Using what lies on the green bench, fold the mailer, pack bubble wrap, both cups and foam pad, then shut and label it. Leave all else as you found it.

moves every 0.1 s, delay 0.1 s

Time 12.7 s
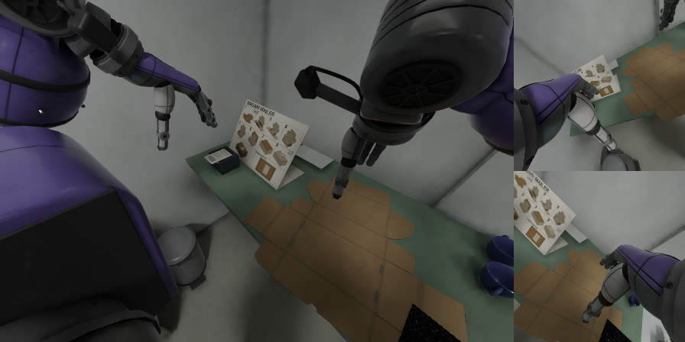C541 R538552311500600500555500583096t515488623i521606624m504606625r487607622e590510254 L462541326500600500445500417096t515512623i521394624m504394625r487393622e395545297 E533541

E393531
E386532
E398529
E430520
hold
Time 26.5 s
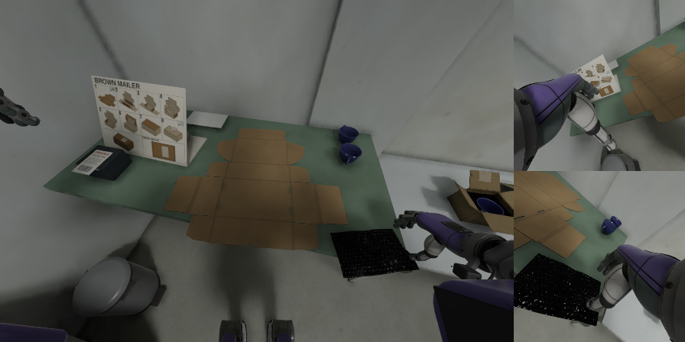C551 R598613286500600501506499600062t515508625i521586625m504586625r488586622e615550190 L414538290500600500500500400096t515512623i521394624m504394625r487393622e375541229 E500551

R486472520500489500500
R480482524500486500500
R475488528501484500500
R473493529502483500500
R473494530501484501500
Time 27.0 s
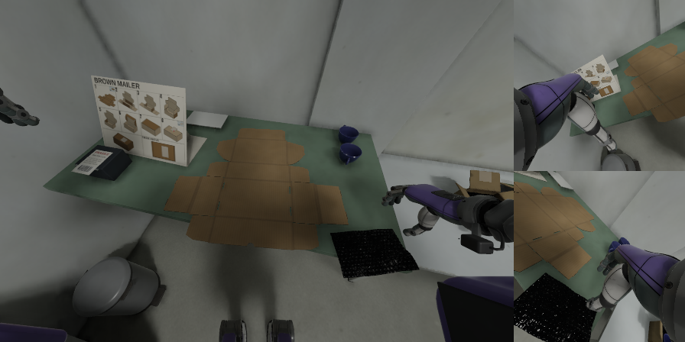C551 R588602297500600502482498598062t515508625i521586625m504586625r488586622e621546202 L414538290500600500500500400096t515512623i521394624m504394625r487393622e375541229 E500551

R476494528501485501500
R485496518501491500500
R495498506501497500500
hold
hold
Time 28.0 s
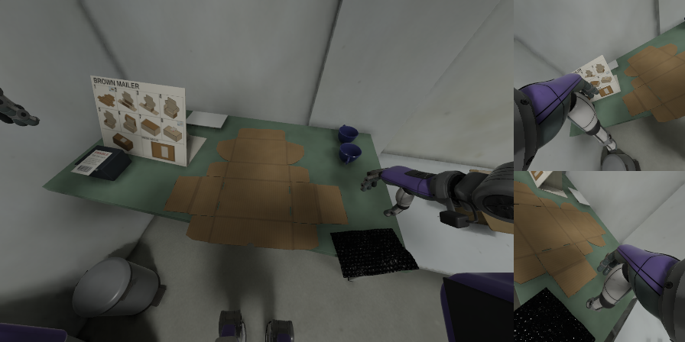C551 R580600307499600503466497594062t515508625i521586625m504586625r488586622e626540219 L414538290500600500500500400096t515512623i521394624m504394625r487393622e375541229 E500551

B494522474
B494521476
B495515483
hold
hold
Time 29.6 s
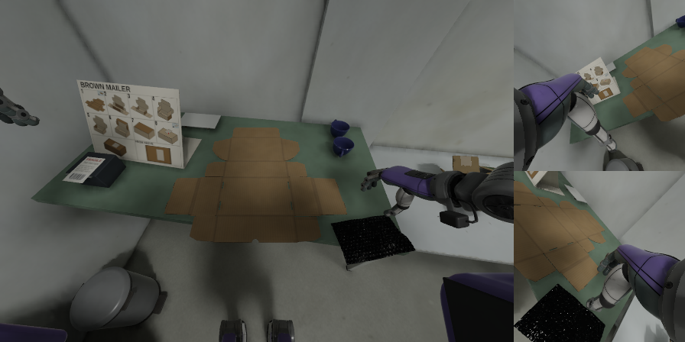C551 R580600307499600503466496594062t515508625i521586625m504586625r488586622e626540219 L414538290500600500500500400096t515512623i521394624m504397625r487394622e375541229 E500551

Li495500500m501556468r501560478
Li496500500m502545454r502557452
Lm502521461r505532448
Lr502508472
Lr500501492
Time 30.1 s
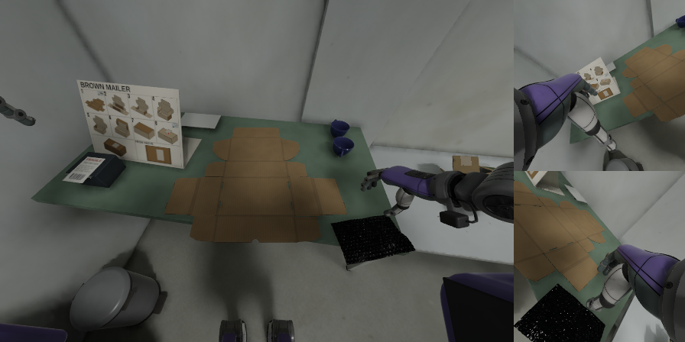C551 R580600307499600503466497594062t515508625i521586625m504586625r488586622e626540219 L414538290500600500500500400072t515512623i516395624m506456578r490460572e375541229 E500551

Lr500499496
hold
Rt500496500i499505501m500491498r500496499
Rt500490501i497512501m501474486r500481492
Rt500484499i495516499m501464467r501460473
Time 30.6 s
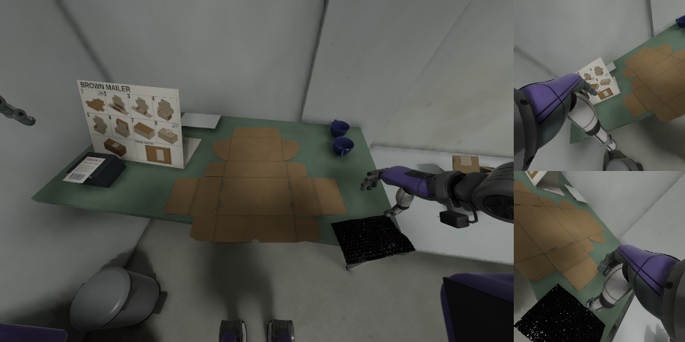C551 R580600307499600503466497594064t515503625i520592626m504573621r488578619e626540219 L414538290500600500500500400072t515512623i516395624m506456575r490459566e375541229 E500551

Rt500485498i495513497m502470456r502462456
Rt500490498m501485467r501478456
Rm501496484r501494477
Rm500500494r501499493
Rm500500498r500500496
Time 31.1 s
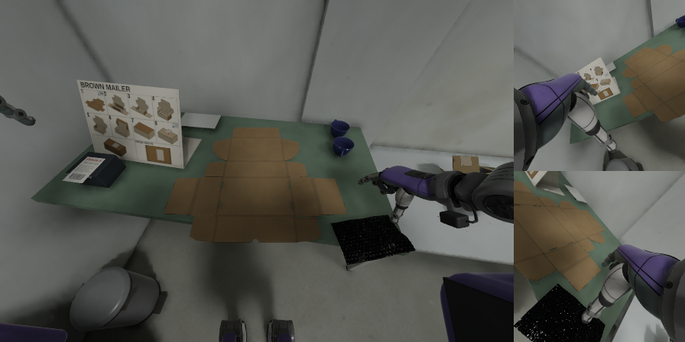C551 R580600307499600503466496594071t515488623i515605623m506543576r490540570e626540219 L414538290500600500500500400072t515512623i516395624m506456575r490459566e375541229 E500551

Rr500500496
Re499506498
Re497515497
Re496519496
Re495522495
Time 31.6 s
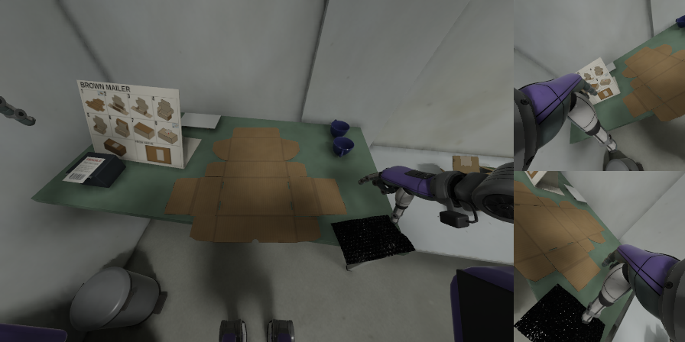C551 R580600307499600503466497594071t515488623i515605623m506544575r490540566e625545217 L414538290500600500500500400072t515512623i516395624m506456575r490459566e375541229 E500551

Re493526495
Re491530495
Re488534496
Re485537497
Re482539498
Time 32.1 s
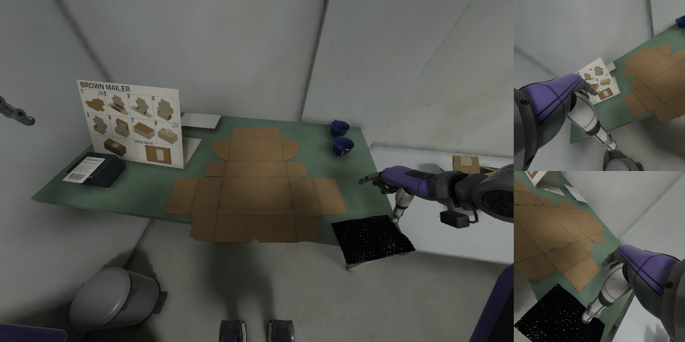C551 R580600307499600503466496594071t515488623i515605623m506544575r490540566e619561215 L414538290500600500500500400072t515512623i516395624m506456575r490459566e375541229 E500551

Re480538501
Re478537503
Re484525503
hold
hold
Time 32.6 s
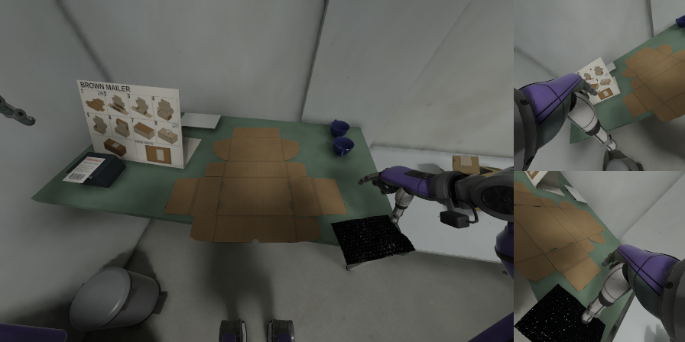C551 R580600307499600503466496594071t515488623i515605623m506544575r490540566e611576216 L414538290500600500500500400072t515512623i516395624m506456575r490459566e375541229 E500551

hold
hold
Le501505506
Le502508511
Le502508511
Le502507510
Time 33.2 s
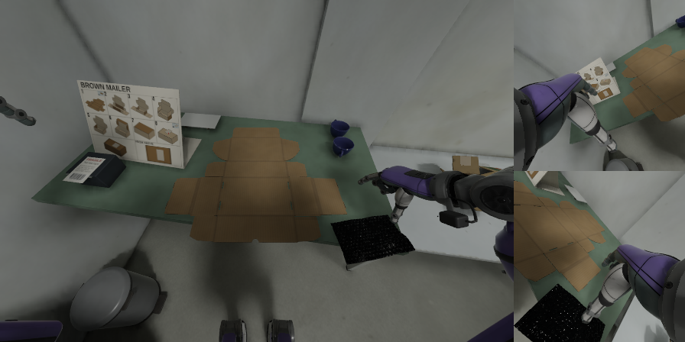C551 R580600307499600503466496594071t515488623i515605623m506544575r490540566e611576216 L414538290500600500500500400072t515512623i516395624m506456575r490459566e375543232 E500551

Le502507511
hold
hold
hold
hold
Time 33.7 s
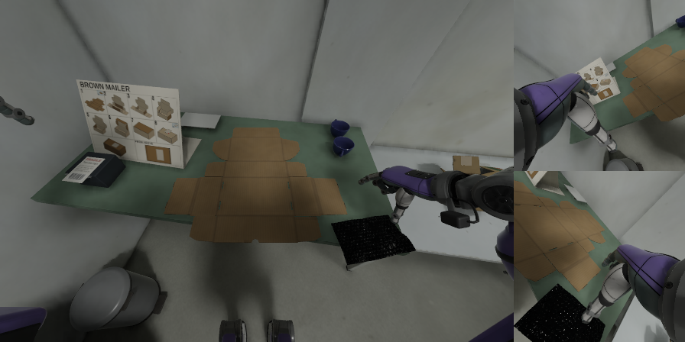C551 R580600307499600503466496594071t515488623i515605623m506544575r490540566e611576216 L414538290500600500500500400072t515512623i516395624m506456575r490459566e376545235 E500551

hold
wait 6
R494504510500495500500t500503501i500497502 L507517514500506500500t500497501i499503501e501506496
R488509520500491500500t500502501i500494502 L515533529501513500500i499506502e502514495
R485512526500489500500t500504501 L518542537501516499500t500496501
R485512526501489501500t500504501i500494501 L517541536501516499500t500495501i500505501
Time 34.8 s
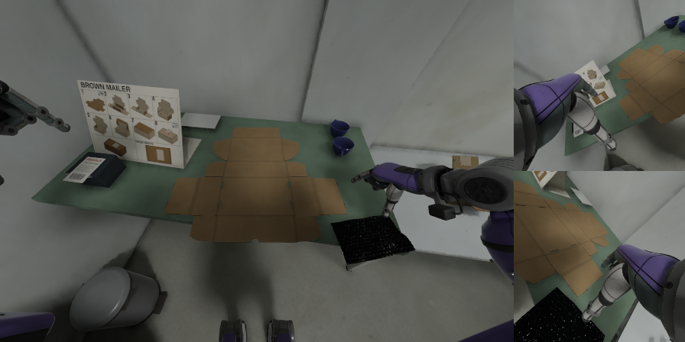C551 R577603312499600503458497591067t515490624i515601625m506543575r490540566e613575221 L418546298500600500488500401067t515510624i515399625m506456575r490459566e376548234 E500551

R485512526501489501500t500506500i500495500 L518543534501516499500t500494500i500503500
R484512527501488501500t500505500i500495500 L519543533502517499500t499495500i500502500
R484511527501488501500t500504500i500496500e488511531 L519543532502517499500t500496500i500503500
R485511527501489501500t500505500i500495499 L517543532502516499500t500495500i500506500e503503513
R485511526501489500500t500505500i500495497 L516542533502516499500t500495500i500508496e509520522
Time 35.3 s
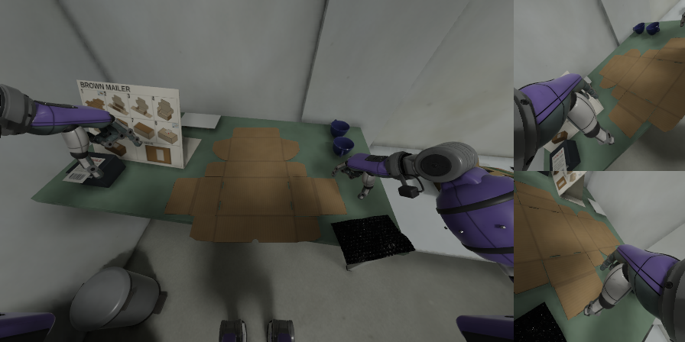C551 R568610328497600503438496579054t515498624i515592625m506543575r490540566e609579240 L428571317501600500457501410055t515501624i515407626m506456575r490459566e377549238 E500551

R485511526501489500500t500505499i500494493 L516540535502516498500t500495499i500504498
R485512526501489501500t500505496i500495492 L518541536502516498500t500495496i500504494
R485511525501489501500t500506493i500496492 L520542536502516499500t500494492i500505492
R485511525500489500500t500505493i500496492 L521543535502516500500
R485510525500489500500t499505491i500496492 L520543534502516500500t500495492i500504493
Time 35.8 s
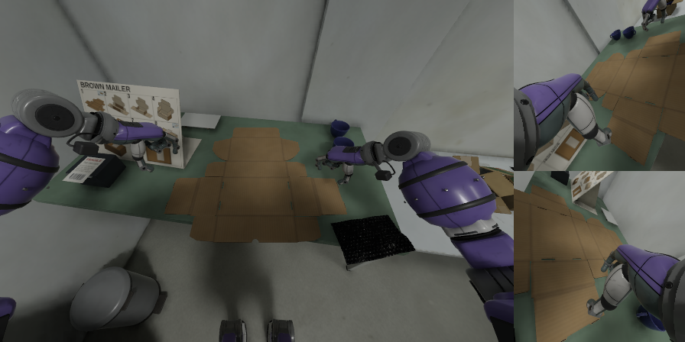C551 R561615340496600503425495566040t515508619i515583615m506543575r490540566e602581253 L437591333504600501435503424041t515492619i515416617m506456575r490459566e386563251 E500551

R485510525501489500500t500505491i501495494 L518543533502516499500t500495491i500504492
R485510525501489500500t501507491i501495497 L518544533502516499500t501495492i501504493
R485511526501489501500i501495499 L518542533502516500500t501495494i501504496
R486512525501489501500t500504497 L518540533502516500500t501496497i501505499
R487516523501489500500t500502499 L516541532502516499500t500496499i500501500
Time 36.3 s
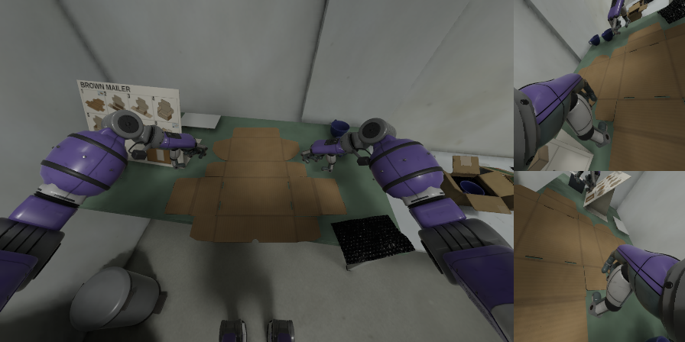C551 R552622355494600502412493547027t516517607i517574608m506543575r490540566e588580273 L447616352505600502414506448028t516483607i516424608m506456575r490459566e406575271 E500551

R489519520501490500500t501507499i501493498m500500497r500501498 L514542528502515499500t500494499i501505499m500500499r500500499
R493519512500492500500t500502500i500499500m500500499r501500500 L509534516501512500500t500498500i500501500r500501500
R497516504500494500500t500501500i499502500m500500501r500500501 L504521505501509501500t500497499i500505499r500500499
R499510499i499504501 L501510500t500501500i500499500r500500501
Rm500500501 L500503500501501500500i500499500m500500501
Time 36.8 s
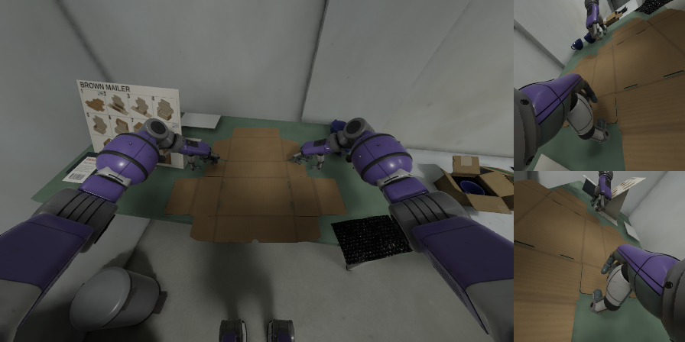C551 R548630360493600502406493534023t516520606i516574607m506543574r490540566e579577281 L451630360507600502406507466022t516479606i517428607m506456574r490460565e419575282 E500551

hold
hold
R500509501 L500509501
R499518501 L501518501
R499520500 L501520501
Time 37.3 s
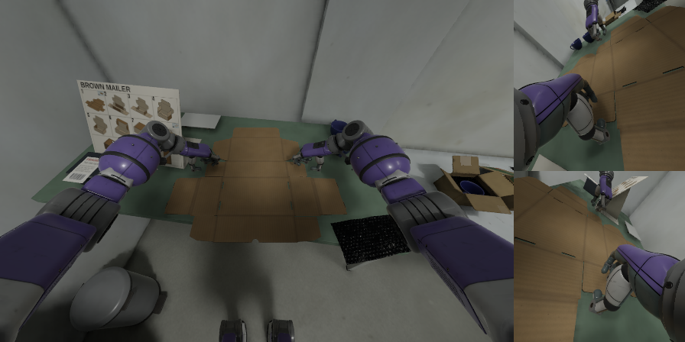C551 R549633360493600502407493535023t516520606i516574608m506543575r490540566e579577282 L451633360507600502406507466024t516480606i517426607m506456575r490460566e420575282 E500551

R499516500 L500515501
R499511500 L499510501
R499508500 L500507500
R498504500 L503504500
R495501500 L506501500
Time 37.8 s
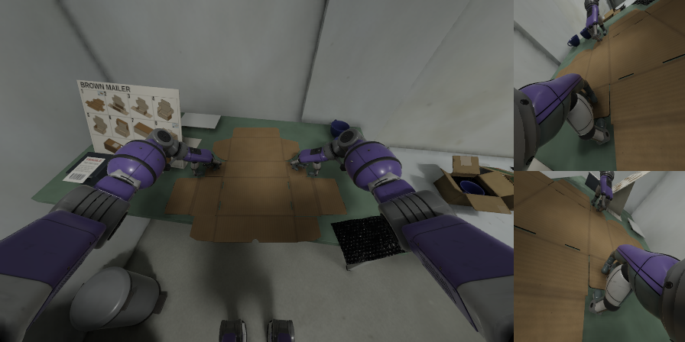C551 R548639360493600502407493535023t516520606i516574607m506543575r490540566e575578283 L451639360507600502406507466024t516480606i517426607m506456575r490460566e424576284 E500551

R493501500 L508501500
R493501500 L507500500
R494498499t501500500 L506498500
R495496499 L505495500
R496493500 L505493501t502498499
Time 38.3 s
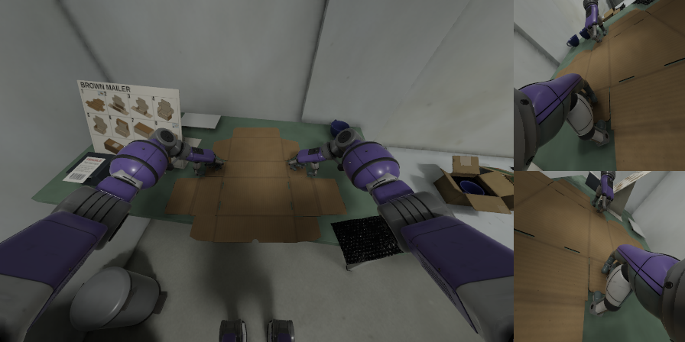C551 R546639360494600502406494535026t515518608i516574608m506543575r490540566e575579282 L453638360506600502406506466026t515482608i517426607m506456575r490460566e424577283 E500551

R496490501 L504490501t502497498
R495488501t502503498 L505488501
R494487501t503504498 L505487500t503496497
R493486501t503504497 L507487500t503495497
R491486500 L509486500
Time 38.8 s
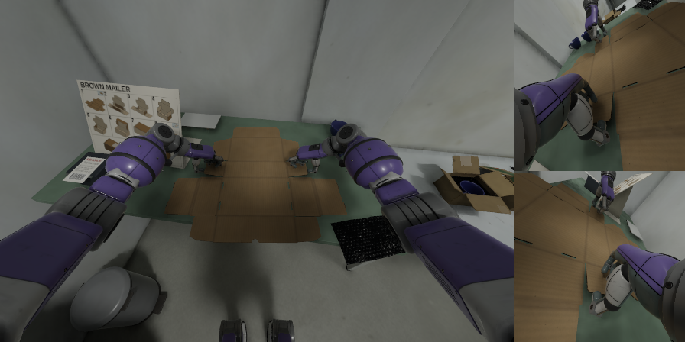C551 R545633360494600502406494535026t516518607i516574608m506543575r490540566e577578282 L454633361506600502406507466025t516481606i517426607m506456575r490460566e422576282 E500551

R488485500t503505497 L513485500
R484486500 L517486500
R480488500 L520488500t502497499
R478492500 L521491500t502497499
R477498500 L522497500
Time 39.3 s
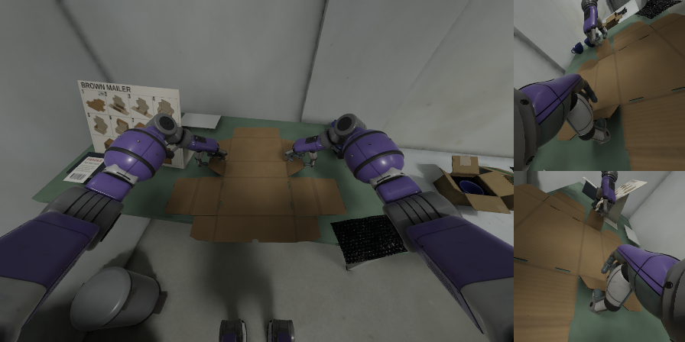C551 R540625361494600502406494535023t517521605i516574608m506543575r490540566e577578283 L459625361506600503406507466023t517479605i517426607m506456575r490460566e421576283 E500551

R476504500t502501500 L523503500t502498500
R473507500500500500500t502500501 L526506499
R470509499t501498502 L530508499t501501502
R470512500t501496503 L530511500t501503503
R472515500t499493504 L528514501t500506504
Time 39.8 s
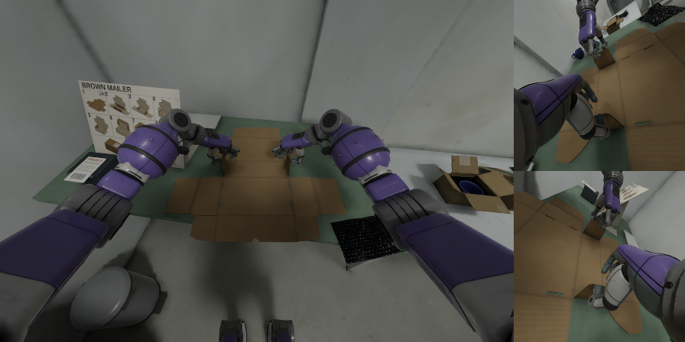C551 R526624360495600502406495535021t519523605i516574608m506543575r490540566e571580283 L473624360506600502406506466020t519476605i517426607m506456575r490460566e426577284 E500551

R473506502t498496502 L527508501t498505502
R476508500t497498502 L524508499t498503501
R481515499 L518515498
R487518500 L512518499t499500500
R492519500t499500500 L508520500
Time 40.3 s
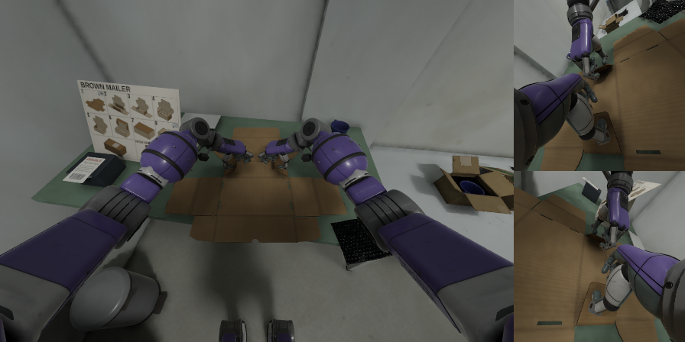C551 R516629360494600502406494535025t516519608i516574608m506543575r490540566e565581284 L484629360507600502406507466025t517482607i517426607m506456575r490460566e432579285 E500551

R495518500 L505518500
R498515500t500500499 L502515500
R500509500 L500510500
R508489500t501501499 L492490500
R517470497 L484470497t501500500e476494497
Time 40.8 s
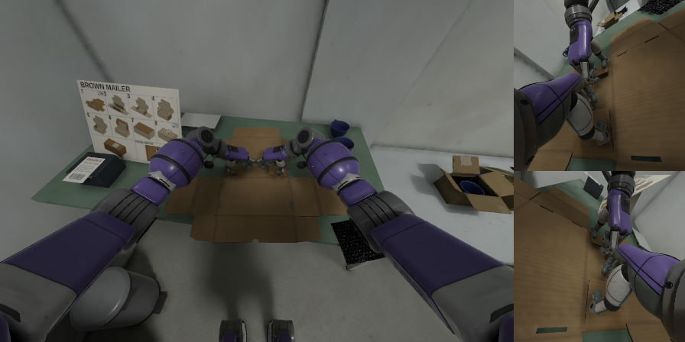C551 R515634360494600502406493535024t516519606i516574608m506543575r490540566e563582284 L484634360507600502406507466025t516481607i517426607m506456575r490460566e435580284 E500551

R517466483t501500500 L483466483
R512474467 L487474467t501499500
R514483458 L484484459
R521489456t499500500 L478490459
R527496457 L473497460
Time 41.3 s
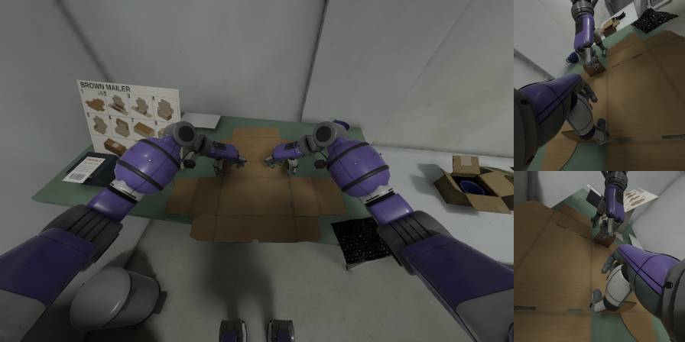C551 R524621344494600503406494535024t517520606i516574608m506543575r490540566e580587271 L475622345506600503406507466024t517480607i517426607m506456575r490460566e416582273 E500551

R530501460e536502464 L471501461
R532504462 L470505462
R533506463 L469507464
R532509461 L468509462
R529511462 L471511462
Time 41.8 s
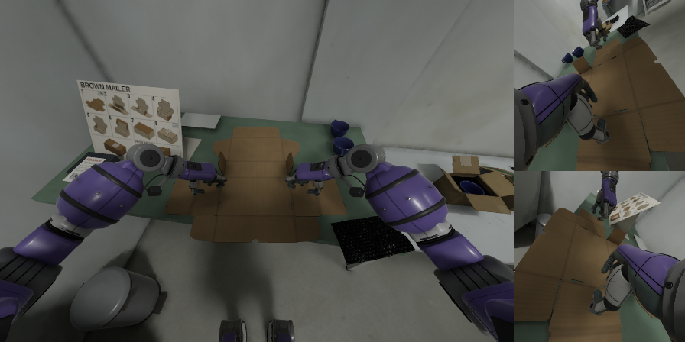C551 R539623326494600503406493535024t516520606i516574608m506543575r490540566e595587255 L461623327507600503406507466024t517480607i517426607m506456575r490460566e402582257 E500551

R524517462 L476517461
R518519466 L482520464
R511514478 L490514477
L496505493
hold
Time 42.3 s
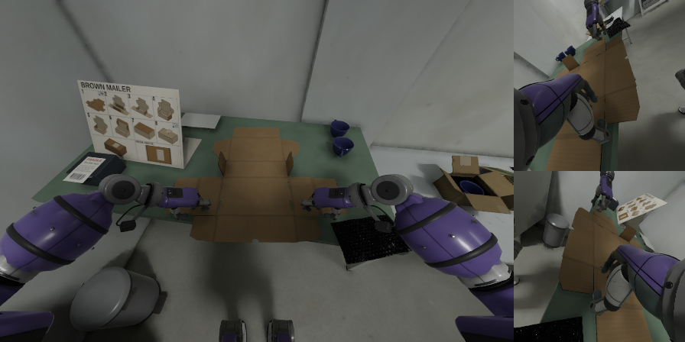C551 R549630310494600503406493535024t516520606i516574608m506543575r490540566e605583236 L451630311507600503406507466024t517480607i517426607m506456575r490460566e391577239 E500551

hold
R499509498 L501509499
R498518497 L501517499
R499520499 L501519499
R500516501 L500516501
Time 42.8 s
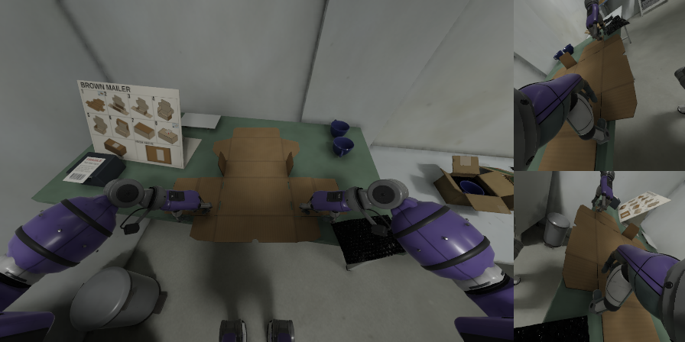C551 R548634309494600502406493535024t516520606i516574608m506543575r490540566e604585236 L451635310507600502406507466024t517480607i517426607m506456575r490460566e392578239 E500551

R500512500 L500512500
R499509500 L500507500
R497504500 L502503500
R494501500 L505502500
R493501500 L507501500
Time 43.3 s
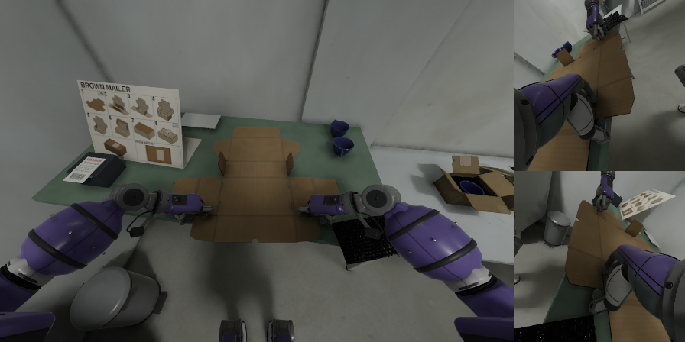C551 R547639310494600503406493535024t516520606i516574607m506543575r490540566e602587236 L452639311507600502406507466024t517480606i517426607m506456575r490460566e394581239 E500551

R493500500 L508501499
R494498500 L506499499t500499500
R495495499t501501500 L505496499
R496493500t502503499 L504493500
R496491500 L504491500t502497498
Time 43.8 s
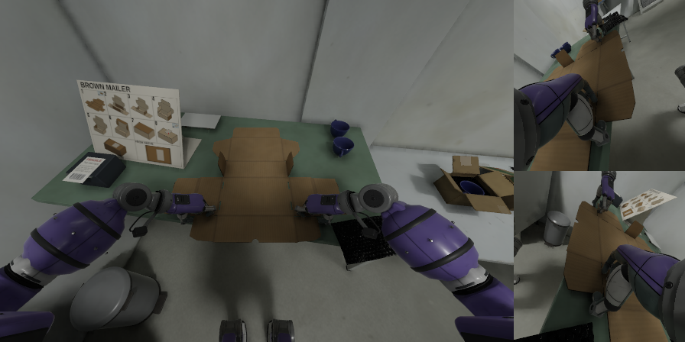C551 R546638310494600503406494535027t515517608i516574608m506543575r490540566e602587236 L453638310506600502406507466027t515483608i517426607m506456575r490460566e394580239 E500551

R495490500t502504498 L504490499t502496497
R494488500t503505497 L505488499
R493487499 L507487499t503495497
R491486499t503506497 L509486499
R488485499t503506497 L512485499
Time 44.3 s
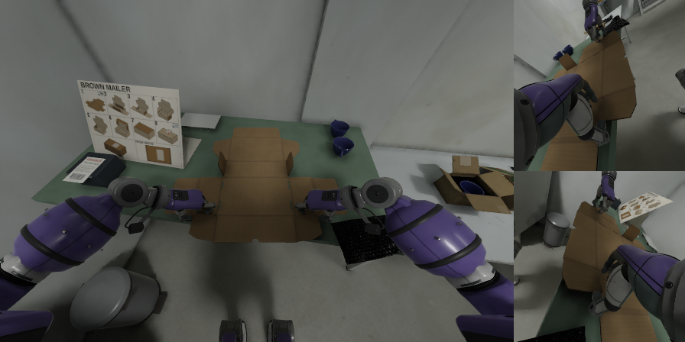C551 R544631310495600503406494534026t516518607i516574608m506543575r490540566e603585238 L454631310506600503406506466025t515481607i517426607m506456575r490460566e392579240 E500551

R485486499t504506497 L515485498t504496497
R481488499 L519487498t504496498
R479492499 L521491499
R478498498 L523497498
R477504498t501501500 L524502498t502500500
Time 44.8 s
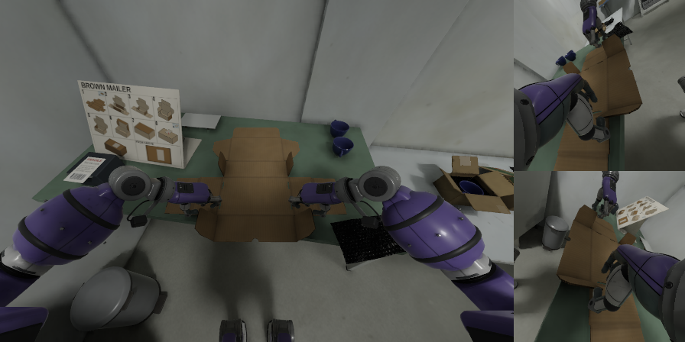C551 R538624310495600503406494534020t518523604i516574608m506543575r490540566e602586241 L461624311506600503406507466021t517477604i517426607m506456575r490460566e393579243 E500551

R474506499t501499502 L527505498t502502501
R472507500t501496503 L529507499t502504503
R472510501t501494505 L528510500t502506504
R473512500t500491506e480515503 L527509501t500506504
R473507500t499494503 L526504501t499503502
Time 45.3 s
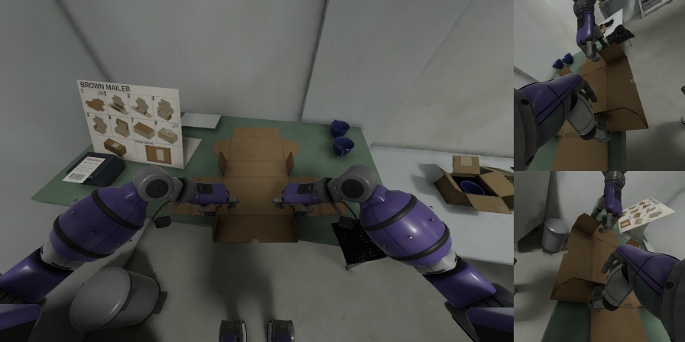C551 R523624309494600502406494535023t518521606i516574608m506543575r490540566e593592245 L476624310506600502406507466024t519480606i517426607m506456575r490460566e402586248 E500551

R477509499t498497501 L523509499t498501501
R482515499 L518515499
R486518499 L513519500t499500500
R492519499 L508519500
R495518500 L505517500t500499499
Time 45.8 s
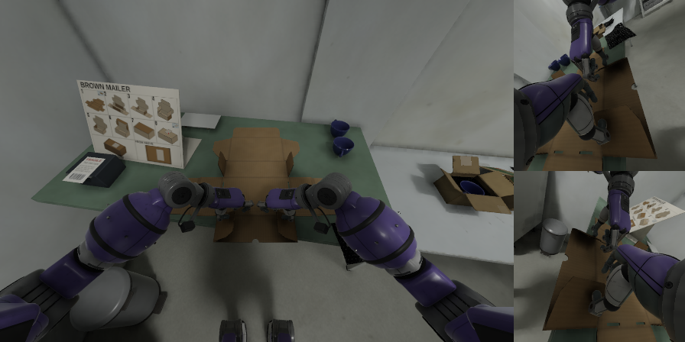C551 R514631309494600502406494535026t516518607i516574608m506543575r490540566e587596246 L484631310507600502406507466025t517481607i517426607m506456575r490460566e408590249 E500551

R498516500t500501500 L503515499
R500510500t500501499 L500510500
R508490500 L493490500
R516470504 L485470503
R518463519500499500500t501500500 L483463518500501500500t501500500
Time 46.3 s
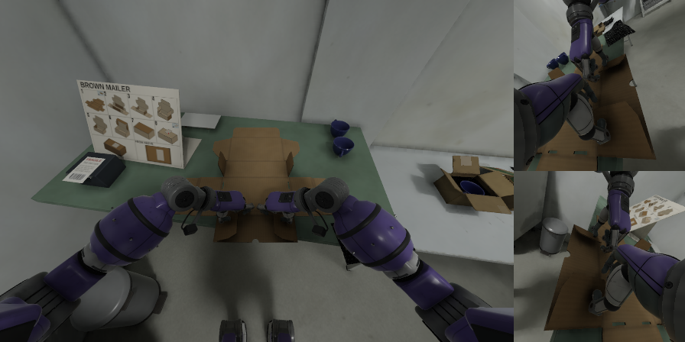C551 R517630310494600503406493535024t516519606i516574608m506543575r490540566e588595246 L482630310507600503406507466024t517480606i517426607m506456575r490460566e406590249 E500551

R517467534500498500500 L482466533500502500500
R526478536499498500500t500501500 L472478536500503500500t499500500
R538488531499498500500 L459488532500503500500
R548496523500498500500e514487506 L450497525500502500500
R552501520501498500500 L447501520500502500500
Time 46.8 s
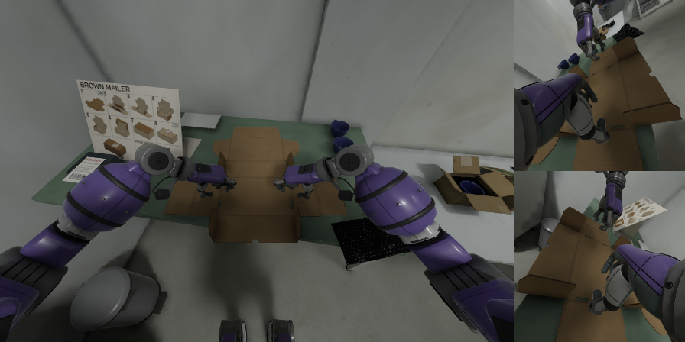C551 R534620326494600502405493531024t517520606i516574608m506543575r490540566e593587256 L465620326507600502405507470024t516480606i517426607m506456575r490460566e401581257 E500551

R552506517500498500500 L448506516500502500500
R554508518500497500500 L446509516500502501500
R552511517 L449513516500502501500
R551515515500498499500 L450516515500502500500
R547517513 L455519514
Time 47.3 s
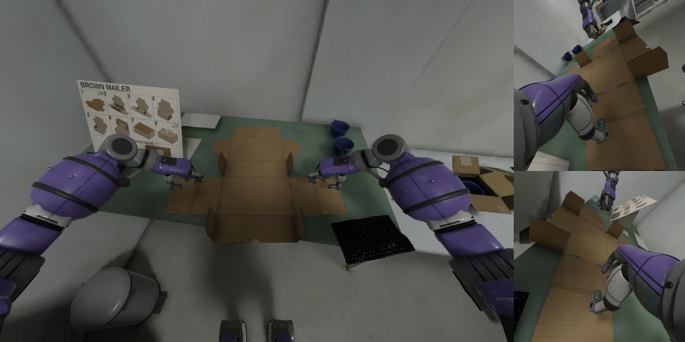C551 R559624334493600502404493528024t517520606i516574608m506543575r490540566e598582257 L440624334507600502404507473024t516480606i517426607m506456575r490460566e398577258 E500551

R541518510 L460519512500501501500
R527513506 L475513508
R514507503 L487507504
R505502501 L496502501
R501501500 L499501500
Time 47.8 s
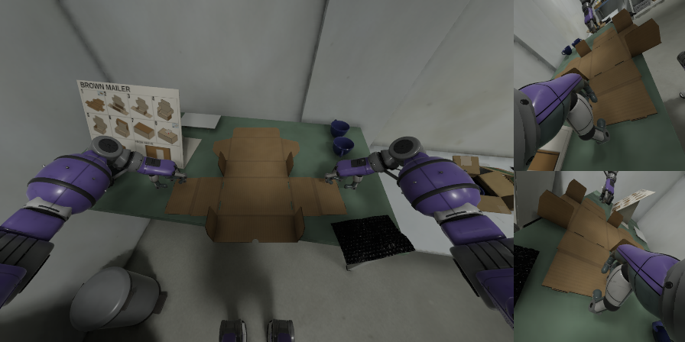C551 R574630338493600502404493527024t517520606i516574608m506543575r490540566e599580261 L425631338507600502404507475024t516480606i517426607m506456575r490460566e400576263 E500551

hold
hold
hold
R501509500 L499509500
R502518500 L497517501
R501520501 L497519501
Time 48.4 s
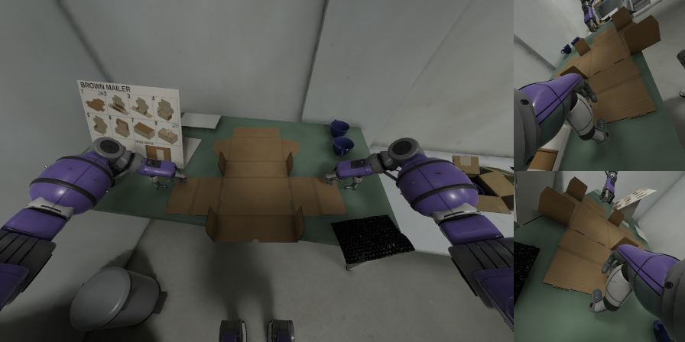C551 R575634338494600502404493527024t517520606i516574608m506543575r490540566e598580262 L425634339507600502404507475024t516480606i517426607m506456575r490460566e401577264 E500551

R500515501 L498515500
R500511500 L500511499
R499508499 L501508499
R497504500 L503504500
R495501500 L506501500
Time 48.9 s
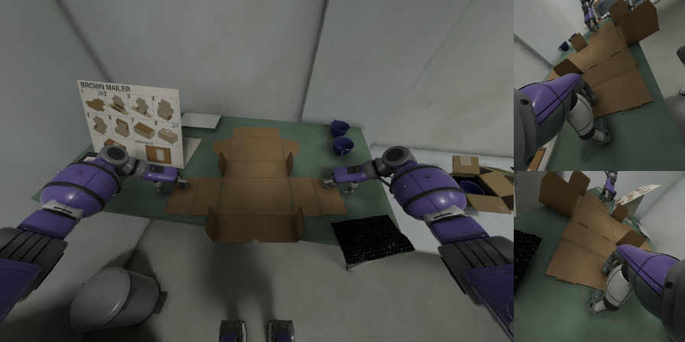C551 R574639338494600502404493527024t517520606i516574607m506543575r490540566e596582262 L424639339507600502404507475024t516480606i517427607m506456575r490460566e403578264 E500551

R493501500 L508500500
R493500500 L508499500
R494497500 L506496500i500499501
R495493500 L505493500
R495489500 L504490500
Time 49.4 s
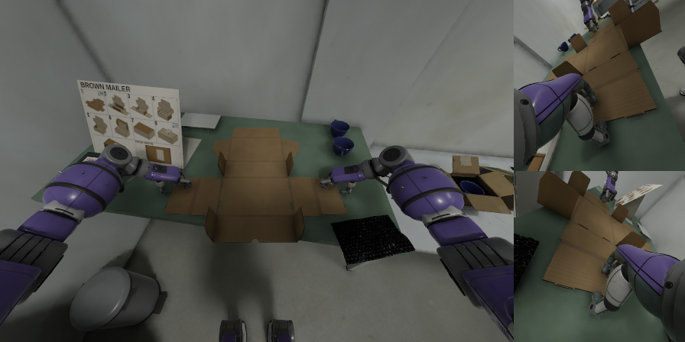C551 R572638338494600502404494527026t516517608i516574608m506543575r490540566e596582262 L427638338506600502403506475027t515483607i517426608m506456575r490460566e403578264 E500551

R494486500500500501500t501503498 L505487500t502496499
R493485500t501504498 L506485501t502496498
R492483500 L508483501t502495498
R489482500t502505497 L510482501t502494497
R487482500 L513482501t503494497
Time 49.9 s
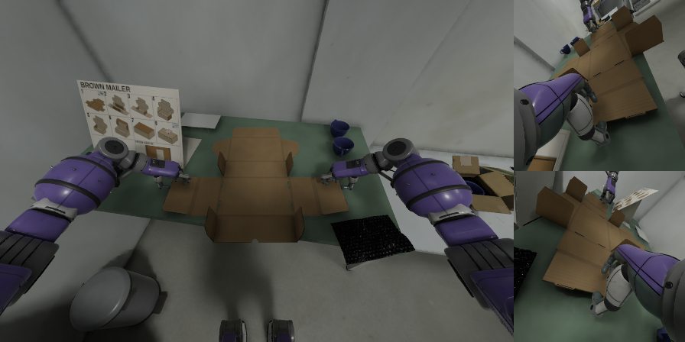C551 R571631338494600502404494527026t515517607i516574608m506543575r490540566e598581261 L428631339506600502403506475027t516483608i517426608m506456575r490460566e401577263 E500551

R484484500t503506497 L516483500t503493497
R482486500 L518485500
R480488500t503504498 L520488500
R483492500t503503499 L517492500
R501501500 L498500500t501496499
